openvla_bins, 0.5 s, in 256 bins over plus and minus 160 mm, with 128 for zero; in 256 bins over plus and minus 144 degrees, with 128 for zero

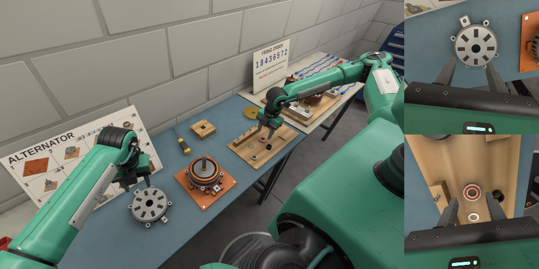R 307 -6 925, -1 70 71, 65 55 -53, 52. L -209 165 610, -1 71 70, 96 -19 21, 56. Base. Camera 700, 1 -70 -71

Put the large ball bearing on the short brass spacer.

128 145 144 128 128 128 120 128 128 128 128 128 128 130 128 128 128
